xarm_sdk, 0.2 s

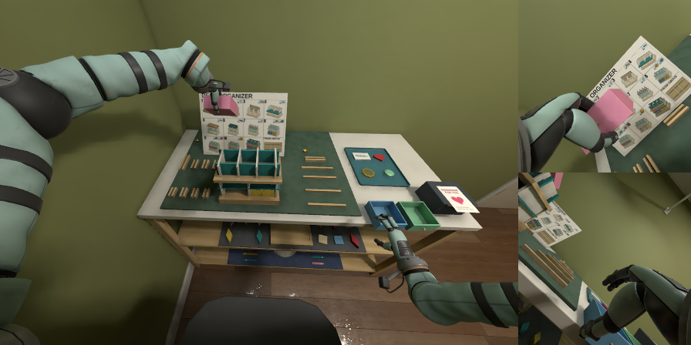R 382 -379 866, 73 3 -69, 69 0 73, 68, tips 12 -1 104, 18 80 105, 3 79 105. L 686 168 1123, 9 1 -100, -100 0 -9, 9, tips 13 -27 103, 17 -49 104, 4 -50 103. Base. Camera 118 2 1414, 68 3 -73, 4 -100 0
right.set_servo_cartesian([382.0, -379.3, 866.5, 133.4, -0.9, 91.1])
right.set_gripper_position(717)
right.move_thumb(12.3, -1.2, 104.4)
right.move_index(18.0, 79.7, 105.4)
right.move_middle(3.2, 79.1, 105.4)
left.set_servo_cartesian([686.5, 167.5, 1123.3, -174.8, 0.4, -90.0])
left.set_gripper_position(100)
left.move_thumb(13.1, -27.3, 103.5)
left.move_index(17.4, -48.7, 104.2)
left.move_middle(4.1, -50.0, 102.6)
base.move(0.0, 0.0, 0.0)

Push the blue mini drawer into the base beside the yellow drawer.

right.set_servo_cartesian([383.7, -417.4, 862.5, 133.9, -0.6, 91.6])
right.move_thumb(12.4, -0.9, 104.5)
right.move_index(17.9, 79.2, 105.4)
right.move_middle(3.2, 78.9, 105.4)
left.set_servo_cartesian([686.9, 167.7, 1123.3, -174.8, 0.4, -90.0])
left.set_gripper_position(1)
left.move_thumb(14.7, -37.0, 100.6)
left.move_index(17.0, -44.7, 103.2)
left.move_middle(3.6, -49.4, 103.1)
base.move(-0.2, 0.1, 0.0)
